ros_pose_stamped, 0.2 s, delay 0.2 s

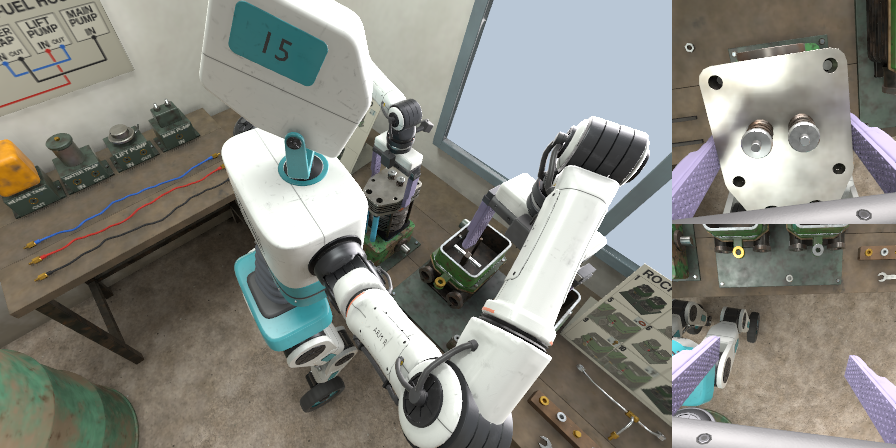R 248 -365 536, 0 0 -100, 0 -100 0, 128. L 352 41 279, 0 0 -100, 18 -98 0, 116. Base. Camera -118 -462 1036, 29 51 -81, 87 -49 1
right_pose: {position: {x: 0.2476, y: -0.3651, z: 0.5355}, orientation: {x: -1.000, y: 0.000, z: 0.000, w: 0.000}}
right_gripper: {position: 0.1280}
left_pose: {position: {x: 0.3522, y: 0.0412, z: 0.2789}, orientation: {x: 0.996, y: 0.091, z: -0.002, w: 0.001}}
left_gripper: {position: 0.1159}
base: {forward: 0.0000, left: 0.0000, turn_left: 0.000}

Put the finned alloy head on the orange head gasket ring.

right_pose: {position: {x: 0.2466, y: -0.3650, z: 0.5358}, orientation: {x: -1.000, y: 0.000, z: 0.000, w: 0.000}}
left_pose: {position: {x: 0.3520, y: 0.0413, z: 0.2610}, orientation: {x: 0.996, y: 0.092, z: -0.001, w: 0.001}}
left_gripper: {position: 0.1058}
base: {forward: -0.0002, left: 0.0000, turn_left: 0.000}
